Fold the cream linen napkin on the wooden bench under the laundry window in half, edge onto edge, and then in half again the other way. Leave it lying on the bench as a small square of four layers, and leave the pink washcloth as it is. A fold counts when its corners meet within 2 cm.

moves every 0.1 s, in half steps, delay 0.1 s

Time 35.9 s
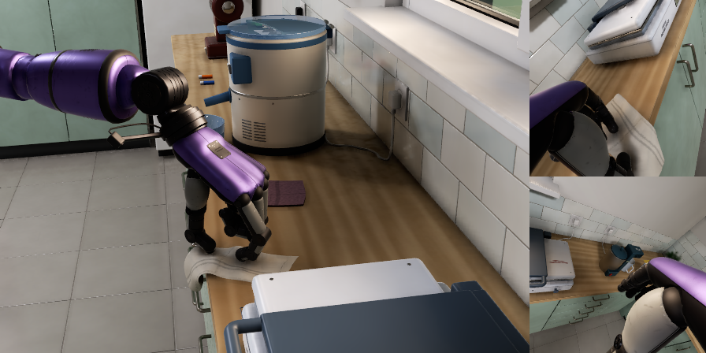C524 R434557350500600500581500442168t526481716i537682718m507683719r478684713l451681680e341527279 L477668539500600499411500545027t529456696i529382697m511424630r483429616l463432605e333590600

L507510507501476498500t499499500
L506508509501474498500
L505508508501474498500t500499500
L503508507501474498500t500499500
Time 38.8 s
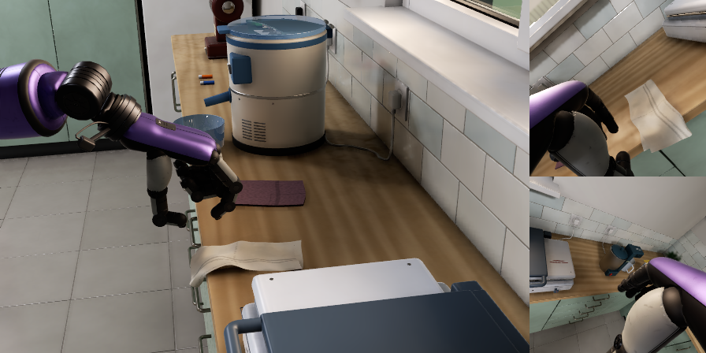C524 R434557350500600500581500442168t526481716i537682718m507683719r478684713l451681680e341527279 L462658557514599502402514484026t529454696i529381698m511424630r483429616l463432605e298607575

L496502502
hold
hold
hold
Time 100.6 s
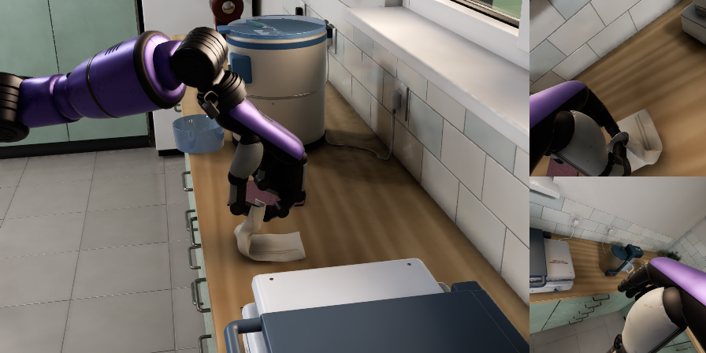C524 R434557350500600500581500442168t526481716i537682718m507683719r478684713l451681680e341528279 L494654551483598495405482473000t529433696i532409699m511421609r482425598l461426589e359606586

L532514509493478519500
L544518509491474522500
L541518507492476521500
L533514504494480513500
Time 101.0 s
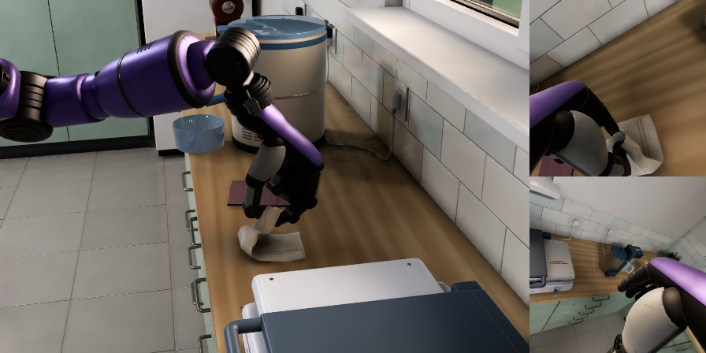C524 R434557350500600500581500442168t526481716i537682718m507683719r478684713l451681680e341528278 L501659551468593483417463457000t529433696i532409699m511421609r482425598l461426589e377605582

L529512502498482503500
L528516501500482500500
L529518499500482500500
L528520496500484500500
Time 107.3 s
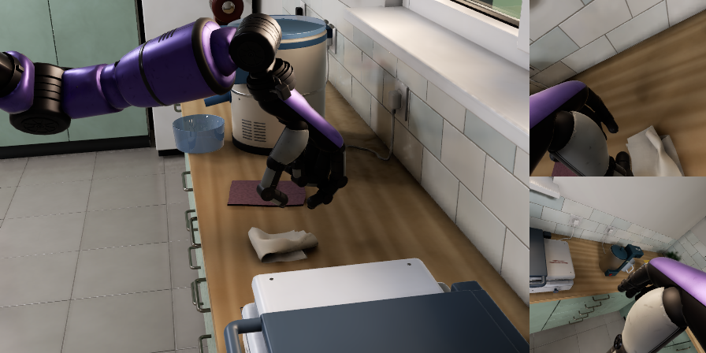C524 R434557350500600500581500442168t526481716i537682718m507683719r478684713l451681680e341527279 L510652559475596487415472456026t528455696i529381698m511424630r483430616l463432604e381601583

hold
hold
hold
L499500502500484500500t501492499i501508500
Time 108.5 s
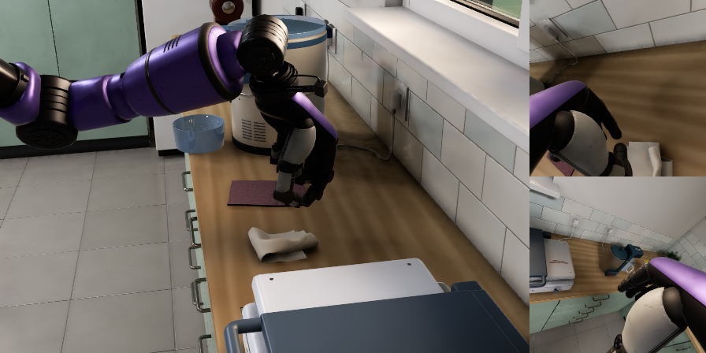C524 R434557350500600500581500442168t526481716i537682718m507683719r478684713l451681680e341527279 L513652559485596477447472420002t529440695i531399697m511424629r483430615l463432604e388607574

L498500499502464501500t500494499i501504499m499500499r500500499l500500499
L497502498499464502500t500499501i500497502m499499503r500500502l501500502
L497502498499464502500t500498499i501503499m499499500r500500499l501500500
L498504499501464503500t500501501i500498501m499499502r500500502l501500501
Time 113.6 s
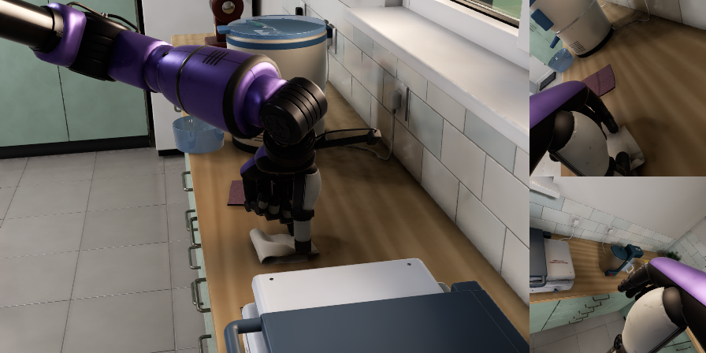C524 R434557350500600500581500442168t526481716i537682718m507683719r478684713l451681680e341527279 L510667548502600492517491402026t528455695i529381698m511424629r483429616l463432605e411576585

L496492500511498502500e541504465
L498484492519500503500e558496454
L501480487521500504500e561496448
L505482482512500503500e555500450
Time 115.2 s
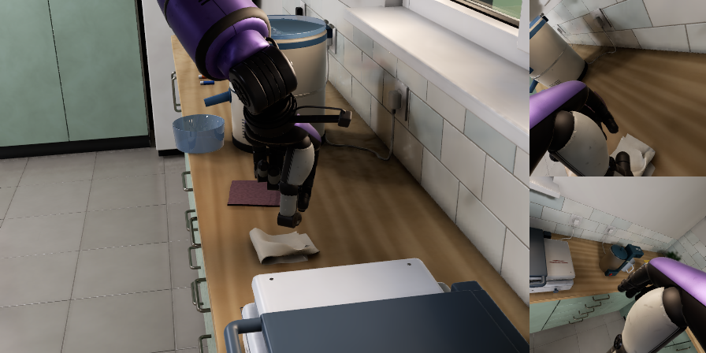C524 R434557350500600500581500442168t526481716i537682718m507683719r478684713l451681680e341527279 L511652549498600493473493404026t528455695i529381698m511424629r483429616l463432605e423510590

L490484524493522503500e491468504
L485486531493528503500e489462503
L480488544492532505500e487450499
L475492551491534504500
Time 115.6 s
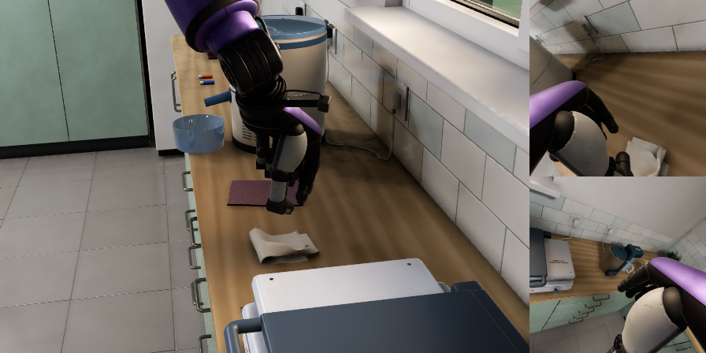C524 R434557350500600500581500442168t526481716i537682718m507683719r478684713l451681680e341527279 L508650555493599488454486412026t528455695i529381698m511424629r483429616l463432605e419490589

L476494549493530503500
L486494529
L496496510503504499500
hold
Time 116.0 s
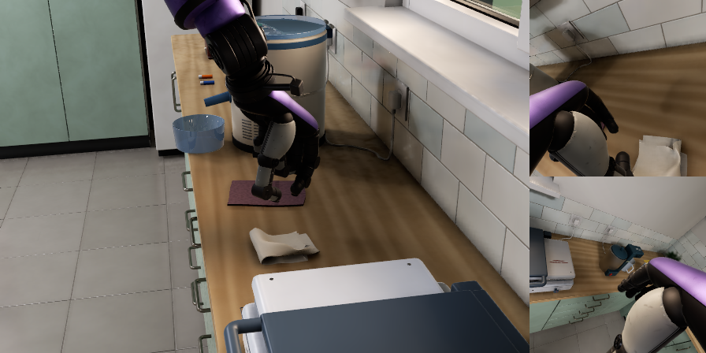C524 R434557350500600500581500442168t526481716i537682718m507683719r478684713l451681680e341527279 L505649562490598484442482421026t528455695i529381698m511424629r483429616l463432605e416480588

hold
L506502494496484502500t501494500i501507500
L515504491491470504500t501488500i501512500
L519508488490464505500i502512500
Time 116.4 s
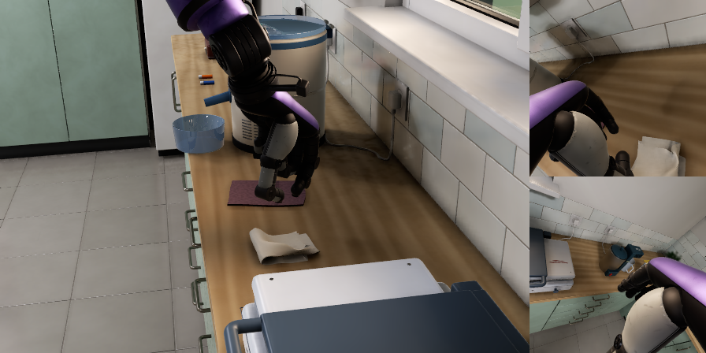C524 R434557350500600500581500442168t526481716i537682718m507683719r478684713l451681680e341528279 L507649560491598481452479415017t529449695i529388698m511424629r483429616l463432605e417484589

L520512487490464505500t500489500i501506500
L517514485488466504500t500493500i501506499m500500501
L514516485489468503500t500504500i500503499l501500499
L513518487489468503500t501500498i501509497m500500497r500500496l501500497
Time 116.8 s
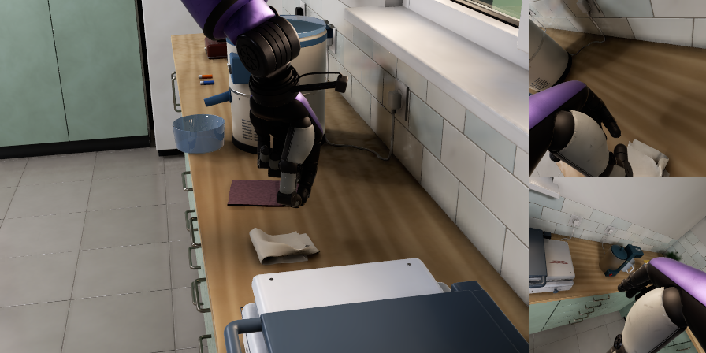C524 R434557350500600500581500442168t526481716i537682718m507683719r478684713l451681680e341528279 L511652556493596471477470407004t529440695i531396698m511424630r483429616l463432604e419495591

L511520486489466503500t500499500i500502500m500499500r500501500l501500500
L507524481488466500500t500496501m500500501r500500501l500500501
L503528476487468499500t500497500i500502500m500500501r500500501l500500501
L498532480489470498500t501491497i502510496m500500495r500499496l500499496
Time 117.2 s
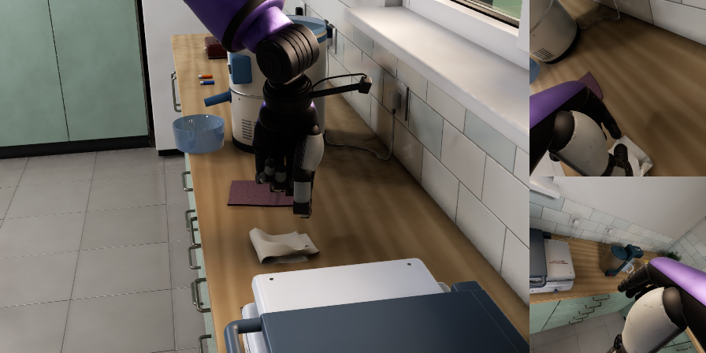C524 R434557350500600500581500442168t526481716i537682718m507683719r478684713l451681680e341528279 L514657552501593462503462408001t530439695i531398698m511424629r483430615l463432604e420507592

L496530483489472498500t500498499i500502499m500499500r499500500l501500500
L495530492494484498500t499502501i499496502m500500503r500500502
L494528498t499504502r500500503
L494522501l500500501
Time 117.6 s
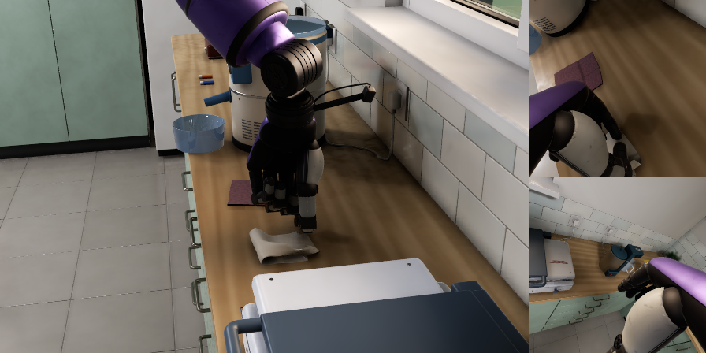C524 R434557350500600500581500442168t526481716i537682718m507683719r478684713l451681680e341528279 L514664549506591458515458411000t529437695i531399698m511424630r483430615l463432604e421514593

L496514502
L492506502
L486504500
L482502503i499498501
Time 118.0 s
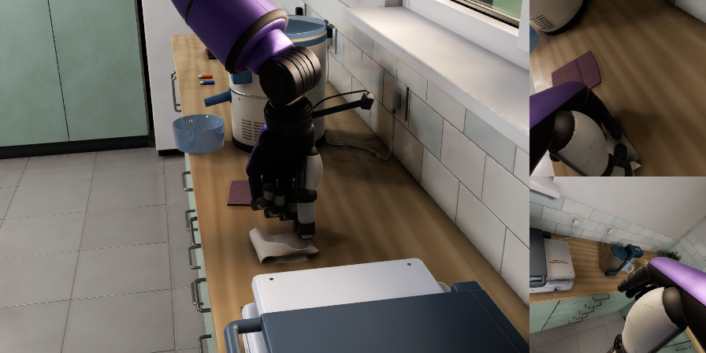C524 R434557350500600500581500442168t526481716i537682718m507683719r478684713l451681680e341528279 L514666549507591459515458410000t529438696i531400697m511424630r483430616l463432604e421514593

L482500503
L485500502i499497501
Li499497501
Li499497501
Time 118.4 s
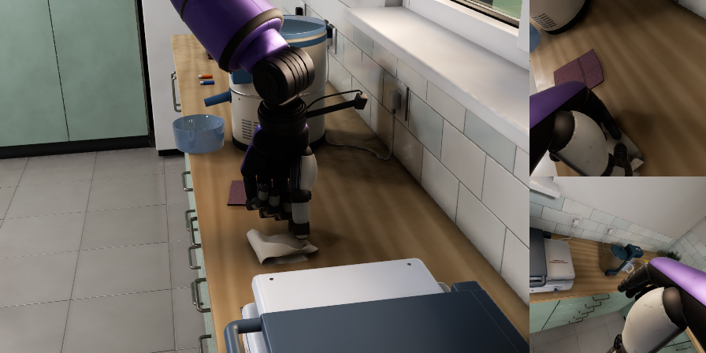C524 R434557350500600500581500442168t526481716i537682718m507683719r478684713l451681680e341528279 L511666549507591459514458410000t529438696i531399698m511424630r483430616l463432604e421511592

hold
L496502502500500500500
L497504501511500502500i499496501
L498506499523500505500
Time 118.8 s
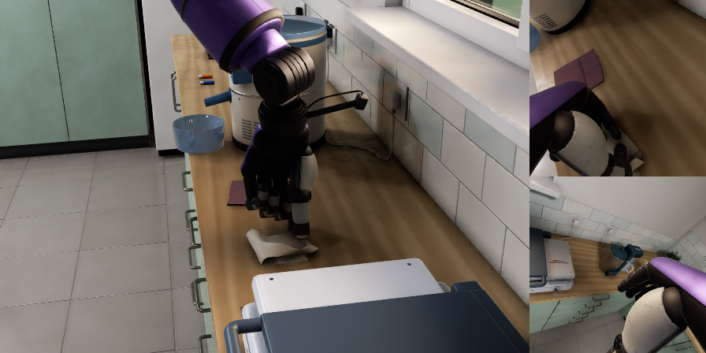C524 R434557350500600500581500442168t526481716i537682718m507683719r478684713l451681680e341528279 L511666550506592462515461409000t529438696i531399697m511424630r483430616l463432604e421514593

L499506497528500504500i499497502
L500508496527500503500
L499506497516498501500
L498504499506498499500
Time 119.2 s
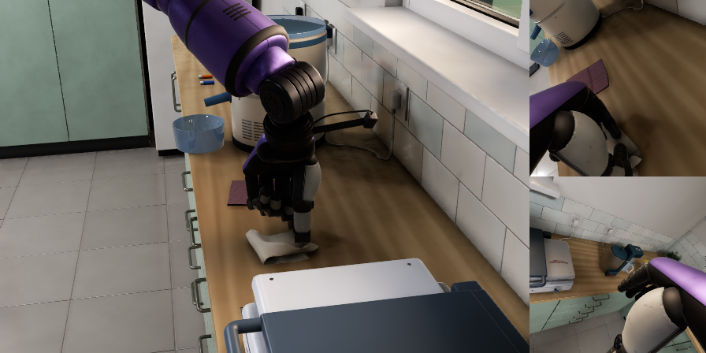C524 R434557350500600500581500442168t526481716i537682718m507683719r478684713l451681680e341528279 L512667550503598480516479403001t529438696i531397699m511424630r483430616l463432604e422534592

hold
hold
L497502501500500500500t500502500i499496501
L498502499t500508500i498489500
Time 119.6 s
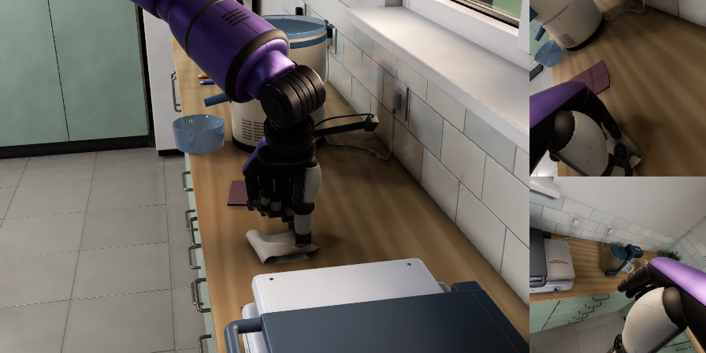C524 R434557350500600500581500442168t526481716i537682718m507683719r478684713l451681680e341528279 L512667550503598480516480403001t529438696i531397698m511424630r483430616l463432604e422535591

L499502497503500499500t500508500i498488500
L498502499i498489500
L497500498i498493501
L498500499502500501500
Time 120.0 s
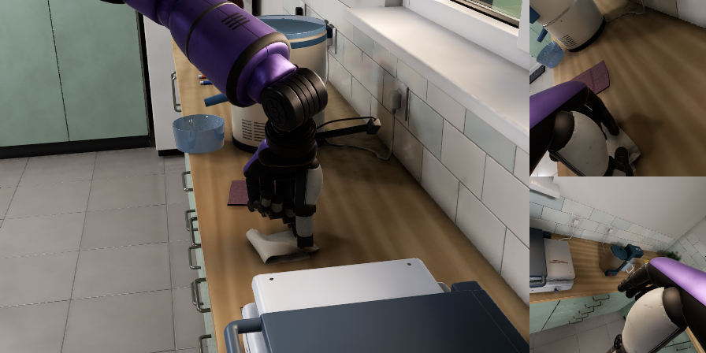C524 R434557350500600500581500442168t526481716i537682718m507683719r478684713l451681680e341528279 L512667548503598482516482403015t529446695i529387697m511424630r483430616l463432604e422538591

L498500499i499497502
L499502497503500499500t500495500i499499501m499500499r500500499l501500499
Lt501492499i501505499m500500496r500500496l501499496
L497502501t501489497i501509497m500501494r500500495l501499495
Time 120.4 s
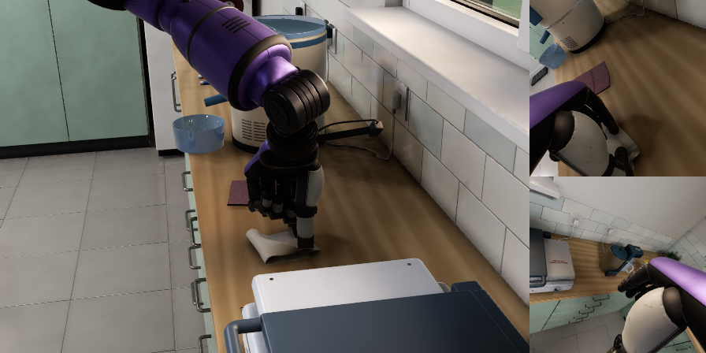C524 R434557350500600500581500442168t526481716i537682718m507683719r478684713l451681680e341528279 L512667548502599484516484403010t530442695i529386697m511424628r483430614l463431603e422542590

Lt501488495i502512495m500500494r500500495l501499496
Lt500492497i501508497m500500494r500500495l501499496
Lt500498500i500502500m500500494r500499495l501499496
Lt499515505i499493505m500498506r499499506l500501503
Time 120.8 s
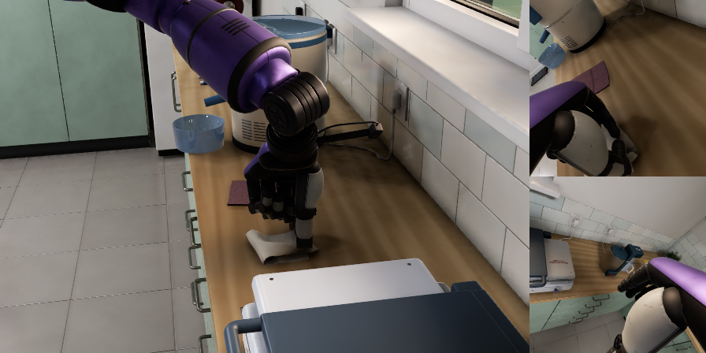C524 R434557350500600500581500442168t526481716i537682718m507683719r478684713l451681680e341528279 L512667547503599484516484403000t530431692i531397694m511425619r483429607l463430597e422542590

L498496503m500497507r499500509l500501503
L500496504t499511502m499497507l500501503
Li499498501m500500503r500500502l500500503
Lm500501502
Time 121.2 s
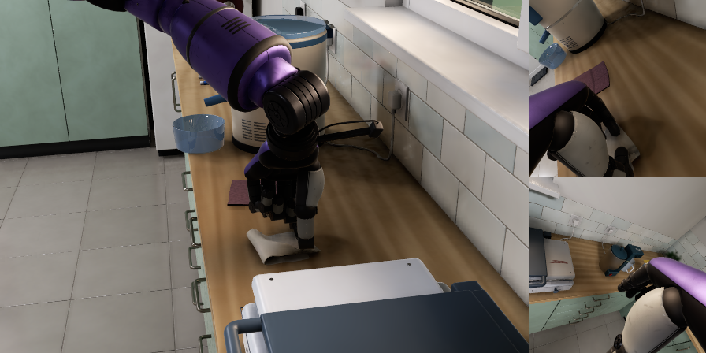C524 R434557350500600500581500442168t526481716i537682718m507683719r478684713l451681680e341528279 L513667548503599484516484403014t529446695i530390698m511422627r482429616l462431601e422542590

Lm500501502l501500503
Lm500501502l501501502
Lt500507500i498491500
L496500502503500499500t500508500i498489499
L497500501i498489500
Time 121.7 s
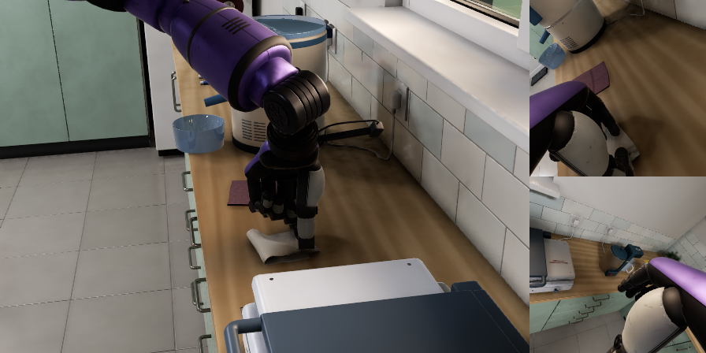C524 R434557350500600500581500442168t526481716i537682718m507683719r478684713l451681680e341528279 L513667548503599484516484403019t529450695i529385698m511424630r483429616l463432604e422542589

L498500496504500500500i499493500
L499500497i499496501
L498502496504500500500
L498502496i499501501
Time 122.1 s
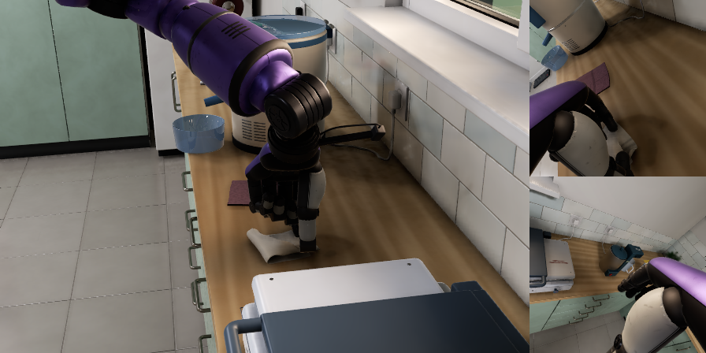C524 R434557350500600500581500442168t526481716i537682718m507683719r478684713l451681680e341528279 L513667547502599487516487402028t529454695i528377697m511424630r483429616l463432604e423546588

L498502496503500499500
L499502497503500499500i500503500
hold
L497500501i500503500
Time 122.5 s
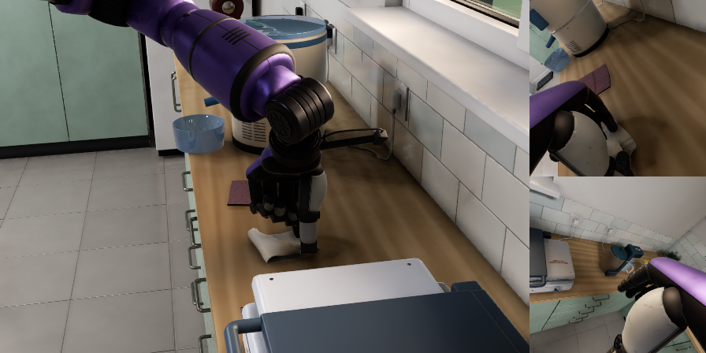C524 R434557350500600500581500442168t526481716i537682718m507683719r478684713l451681680e341528279 L513667546502599490516490402026t529454695i528379698m511424630r483429616l463432604e424549586

hold
hold
Li500501500
hold
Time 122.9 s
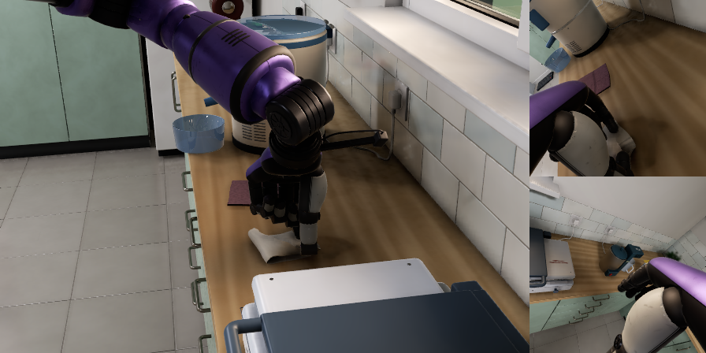C524 R434557350500600500581500442168t526481716i537682718m507683719r478684713l451681680e341528279 L513667545502599490516490402026t529454695i529381698m511424630r483429616l463432604e423549587

L497502505
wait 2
Li499500501
hold
L496500502
L497494501
L497486501
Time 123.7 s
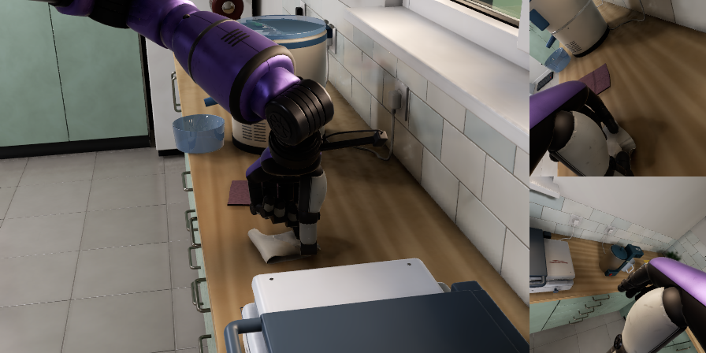C524 R434557350500600500581500442168t526481716i537682718m507683719r478684713l451681680e341528279 L513667545502599490516490402025t529454695i529382698m511424630r483429616l463432604e423549587

L498474499
L498466496
L498460499499508502500i500500499
L494458506499514502500
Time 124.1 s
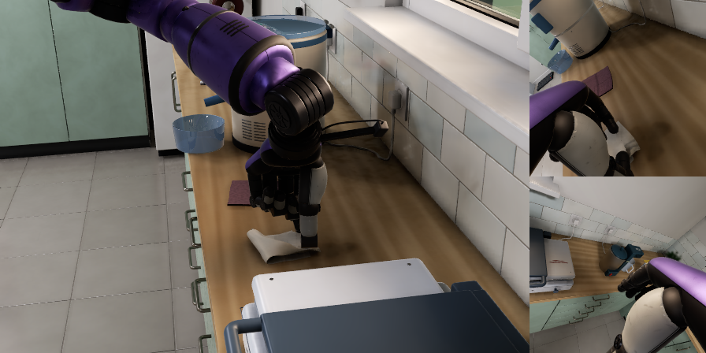C524 R434557350500600500581500442168t526481716i537682718m507683719r478684713l451681680e341527279 L513660544502599490514490402025t529454695i529382698m511424630r483429616l463432604e424545588

L489454521497522501500
L483452532496528500500
L481458538496532500500
L480468539497534501500
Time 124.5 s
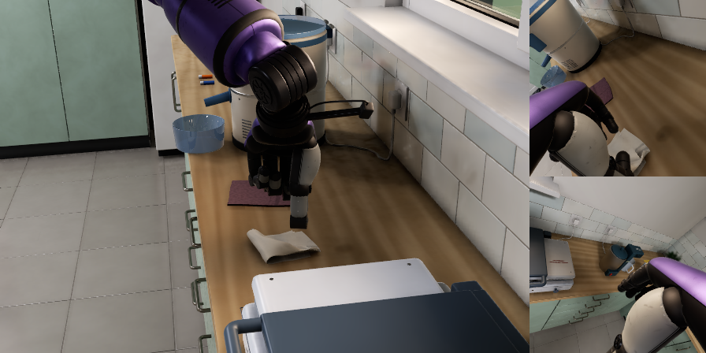C524 R434557350500600500581500442168t526481716i537682718m507683719r478684713l451681680e341527279 L511652549500599488494488401025t529454695i529382697m511424630r483429616l463432604e421521593

L484478537496536502500
L487482536496536502500
L488484537498536503500
L488488535498534503500
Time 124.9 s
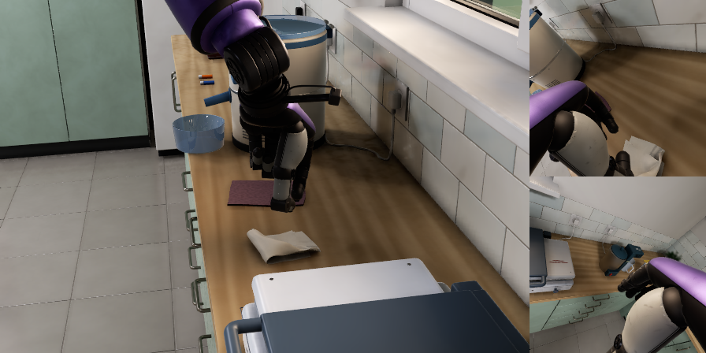C524 R434557350500600500581500442168t526481716i537682718m507683719r478684713l451681680e341527279 L507649556495599486467486407025t529454695i529382697m511424630r483429616l463432604e418496592

L489490533499534502500
L488494535497534501500
L489494536498534499500
L491494537500534500500
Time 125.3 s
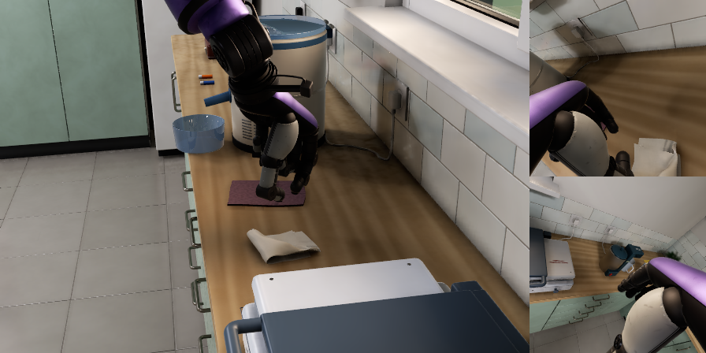C524 R434557350500600500581500442168t526481716i537682718m507683719r478684713l451681680e341528279 L505648563490598486444483419025t529454695i529382697m511424630r483429616l463432604e414483591

L493496526500522500500
L496498514
L498498503503500499500
hold
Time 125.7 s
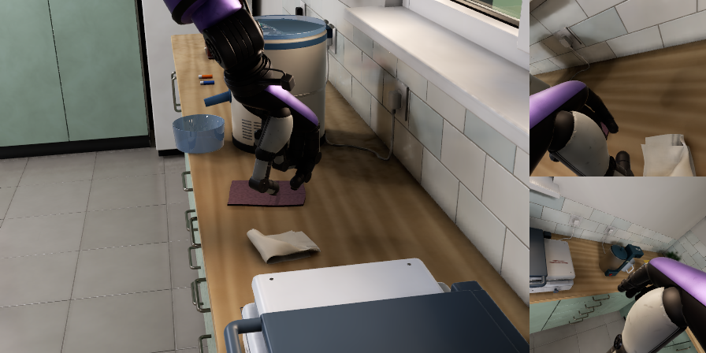C524 R434557350500600500581500442168t526481716i537682718m507683719r478684713l451681680e341528279 L504648567488598486436482426025t529454695i529382697m511424630r483429616l463432604e412479590

hold
hold
hold
L499500502
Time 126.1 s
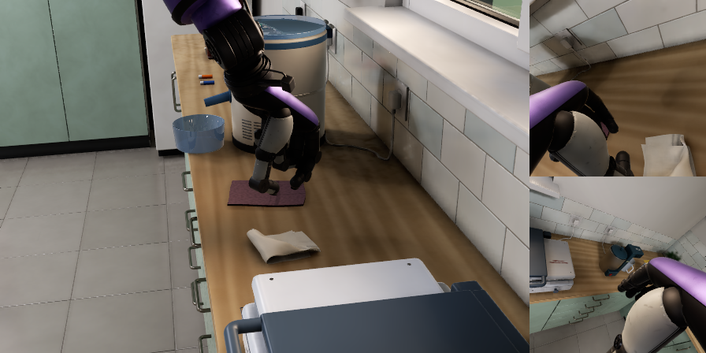C524 R434557350500600500581500442168t526481716i537682718m507683719r478684713l451681680e341528279 L504648567488598487436482425025t529454695i529382697m511424630r483429616l463432604e413479590

hold
hold
L506500494500516500500
L514502490500530500500
L517504487500536500500e518526497
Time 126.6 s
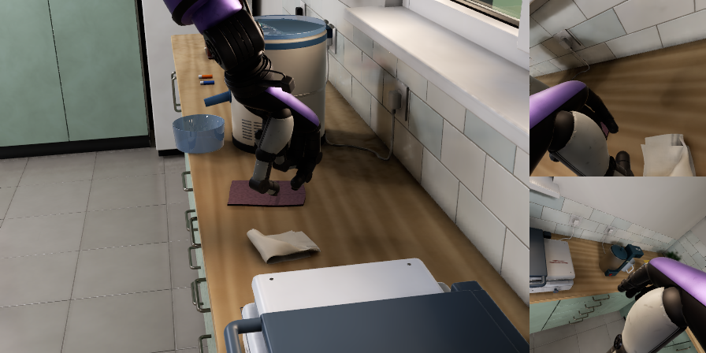C524 R434557350500600500581500442168t526481716i537682718m507683719r478684713l451681680e341528279 L505648566487598488430482431025t529454695i529382697m511424630r483429616l463432604e413479590

L516506486498536499500
L512508489498536499500
L512506489498534499500
L509508489499534497500
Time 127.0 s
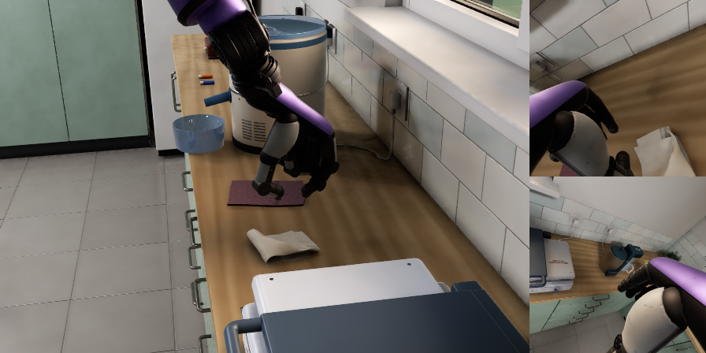C524 R434557350500600500581500442168t526481716i537682718m507683719r478684713l451681680e341528279 L509650563482598492414481453025t529454695i529382697m511424630r483429616l463432604e414480589

L507510488499534497500
L506512490499534497500
L506512490498534499500
L503516488498536499500
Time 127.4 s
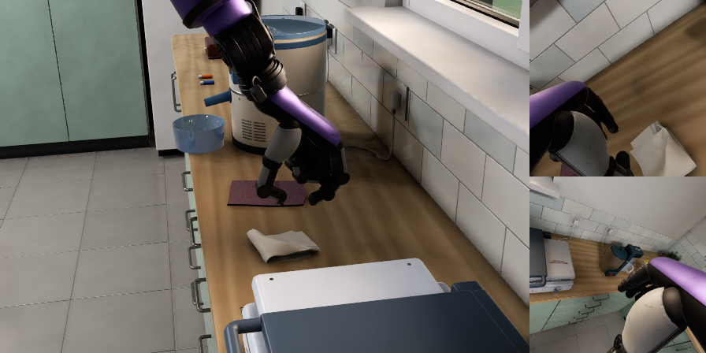C524 R434557350500600500581500442168t526481716i537682718m507683719r478684713l451681680e341528279 L511652561480598496405480477025t529454695i529382697m511424630r483429616l463432604e416481588

L503518488498536499500
L501520487498534499500
L501522491498532499500e530536490
L500522493499532497500e523542498
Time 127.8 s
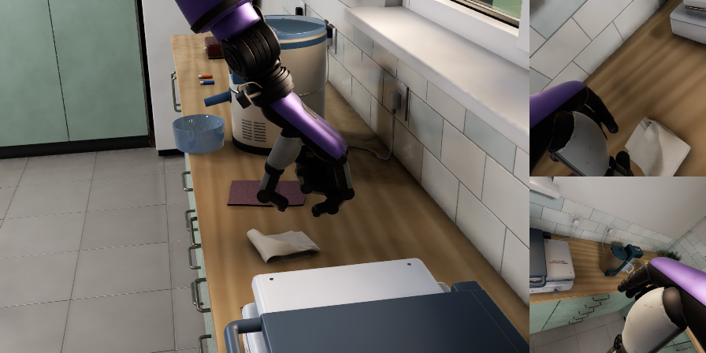C524 R434557350500600500581500442168t526481716i537682718m507683719r478684713l451681680e341528279 L512657558478598502403478507025t529454695i529382697m511424630r483429616l463432604e421483585

L498520496499528497500e504558519
L497522498498518499500e492570531
L497526501e497566524
L492528502
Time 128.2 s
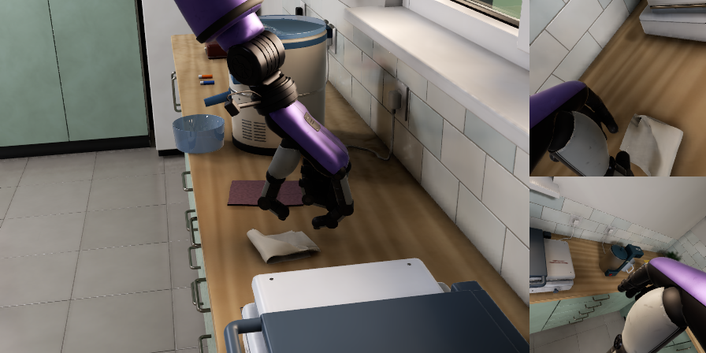C524 R434557350500600500581500442168t526481716i537682718m507683719r478684713l451681680e341528279 L512662557479598505405479522025t529454695i529382697m511424630r483429616l463432604e420491589

L493524503499500497500
L491514504
L485508502
L482502505i500499501
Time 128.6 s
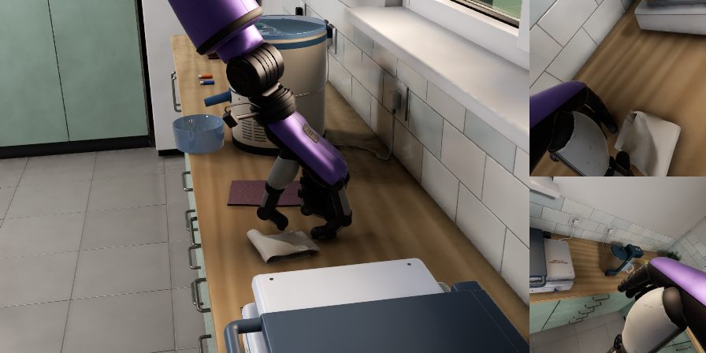C524 R434557350500600500581500442168t526481716i537682718m507683719r478684713l451681680e341528279 L511666557480598504405480522025t529454695i529382697m511424630r483429616l463432604e420492589

L480502506
L477502507
L474502507
L477502507
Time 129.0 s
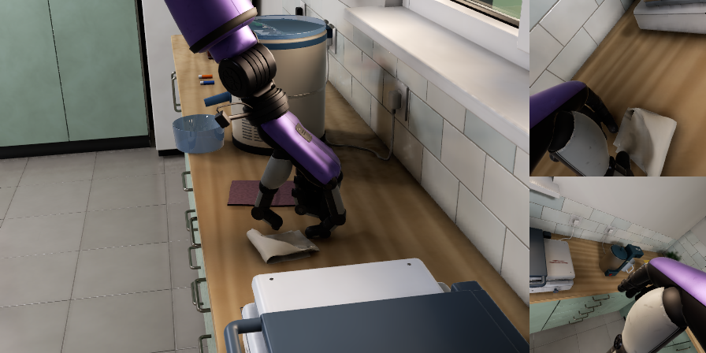C524 R434557350500600500581500442168t526481716i537682718m507683719r478684713l451681680e341528279 L508666559481598504404480522025t529454695i529382697m511424630r483429616l463432604e420489588

Li499499501
hold
hold
L490502505502500504500
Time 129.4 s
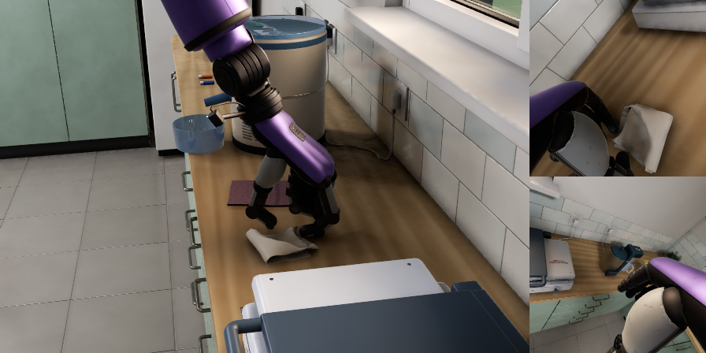C524 R434557350500600500581500442168t526481716i537682718m507683719r478684713l451681680e341528279 L506666559481598504404480522025t529454695i529382697m511424630r483429616l463432604e420488588

L483500508501500506500
L481496507501500506500
L482494505501500506500
L483494504
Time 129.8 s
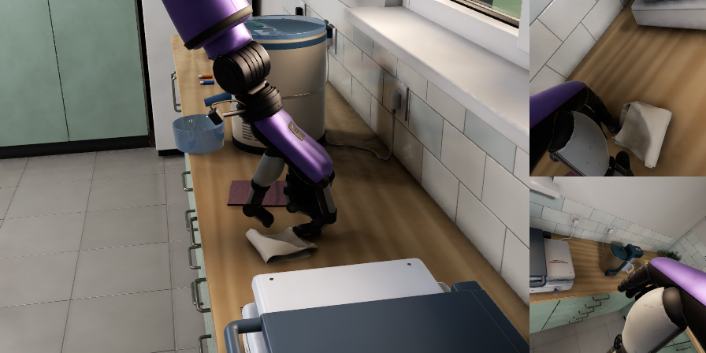C524 R434557350500600500581500442168t526481716i537682718m507683719r478684713l451681680e341528279 L503666561478597505405477521026t529454695i528381698m511424630r483429616l463432604e420487588

L485494502i500501500
L488496500
L494498501
Li500500499
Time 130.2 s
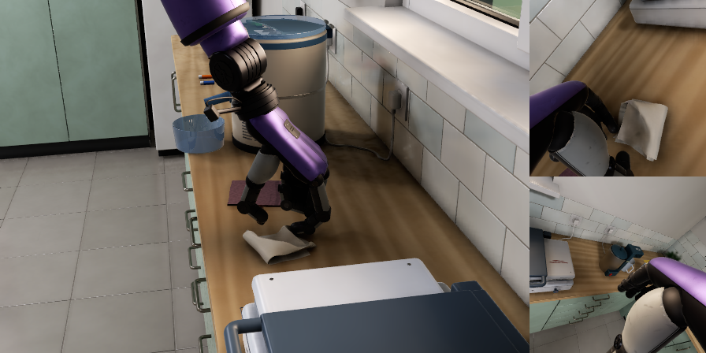C524 R434557350500600500581500442168t526481716i537682718m507683719r478684713l451681680e341527279 L501665561477597505405476521025t529454695i529381698m511424630r483429616l463432604e419485587

hold
hold
L494494501
L493490503
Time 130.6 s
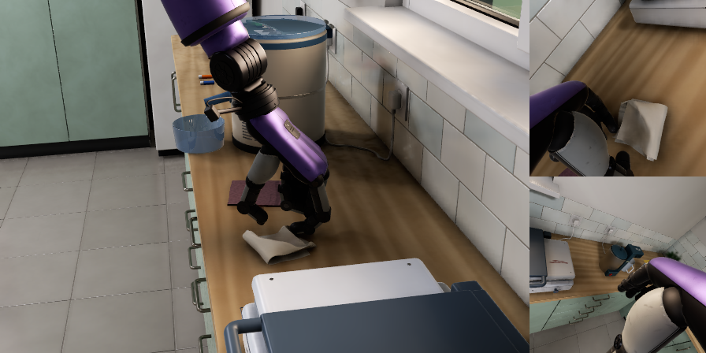C524 R434557350500600500581500442168t526481716i537682718m507683719r478684713l451681680e341528279 L501665561476597505405476521025t529454695i529381697m511424630r483429616l463432604e419485588

L493484503
L494482501
L496474502500494500500
L498468503500488500500
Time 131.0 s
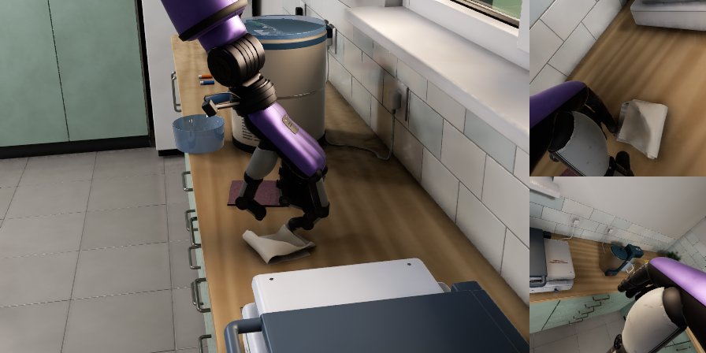C524 R434557350500600500581500442168t526481716i537682718m507683719r478684713l451681680e341528279 L500662561477597505405476521025t529454695i529381697m511424630r483429616l463432604e418481586

L500464504501482498500
L500464504499476497500
L500470507499470497500
L501478513499468497500
